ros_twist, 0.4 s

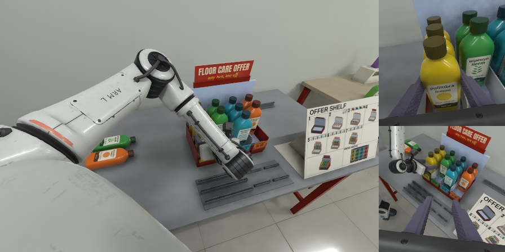R 573 -176 415, 7 74 -67, 99 -10 0, 44. L 528 253 148, 56 68 -47, 78 -63 0, 70. Base. Head 36 42. Camera 138 49 595, 60 44 -67, 59 -81 0

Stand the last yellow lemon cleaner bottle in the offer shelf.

right_twist: {linear: {x: 0.000, y: 0.000, z: 0.000}, angular: {x: 0.00, y: 0.00, z: 0.00}}
right_gripper: {position: 0.044}
left_twist: {linear: {x: -0.001, y: 0.002, z: 0.000}, angular: {x: 0.00, y: 0.00, z: 0.00}}
left_gripper: {position: 0.094}
cmd_vel: {linear: {x: 0.000, y: 0.000}, angular: {z: 0.000}}
head: {pan: 0.00, tilt: 0.00}
